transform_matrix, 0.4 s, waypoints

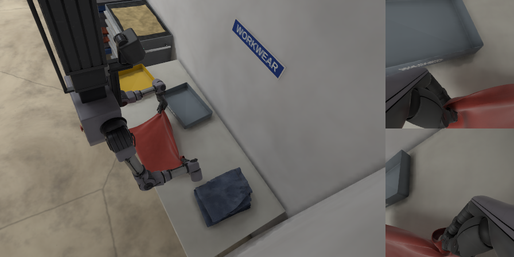R 443 -227 916, -33 87 -37, 74 -1 -67, 0, tips 14 43 124, 21 51 126, 5 49 126, -11 47 122, -28 49 110. L 480 216 917, -55 -57 -61, -74 1 67, 0, tips 14 -42 124, 21 -51 126, 5 -50 127, -11 -47 122, -28 -48 110. Base. Camera -85 -817 2415, 39 43 -81, 86 -49 16
right matrix: 0.585 0.741 -0.329 0.443 0.496 -0.006 0.868 -0.227 0.642 -0.671 -0.371 0.916; gripper: 0.000; thumb: 0.014 0.043 0.124; index: 0.021 0.051 0.126; middle: 0.005 0.049 0.126; ring: -0.011 0.047 0.122; little: -0.028 0.049 0.110
left matrix: 0.376 -0.743 -0.553 0.480 -0.823 0.007 -0.568 0.216 0.426 0.669 -0.609 0.917; gripper: 0.000; thumb: 0.014 -0.042 0.124; index: 0.021 -0.051 0.126; middle: 0.005 -0.050 0.127; ring: -0.011 -0.047 0.122; little: -0.028 -0.048 0.110
base: 0.000 0.000 0.000

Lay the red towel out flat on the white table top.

right matrix: 0.586 0.740 -0.329 0.442 0.497 -0.007 0.868 -0.228 0.640 -0.672 -0.372 0.916; thumb: 0.020 0.080 0.104; index: 0.019 0.028 0.115; middle: 0.005 0.038 0.119; ring: -0.011 0.048 0.122; little: -0.029 0.049 0.110
left matrix: 0.377 -0.743 -0.554 0.479 -0.823 0.006 -0.568 0.216 0.426 0.670 -0.609 0.916; thumb: 0.021 -0.077 0.105; index: 0.019 -0.028 0.115; middle: 0.005 -0.038 0.120; little: -0.029 -0.049 0.109
base: 0.033 0.000 0.000
